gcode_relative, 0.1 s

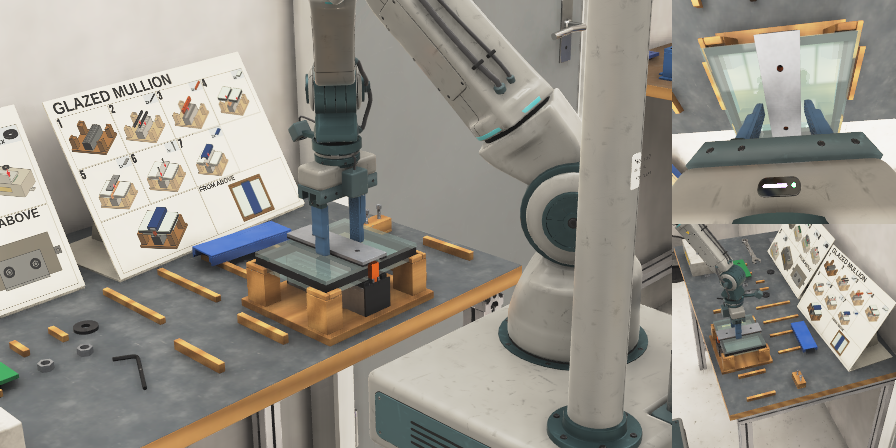R 497 -44 952, 0 0 -100, 2 -100 0, 57. Base. Camera -608 947 1558, 70 -62 -36, -67 -74 -3

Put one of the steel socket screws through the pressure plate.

G91 G1 X1.0 Y-2.5 Z9.1
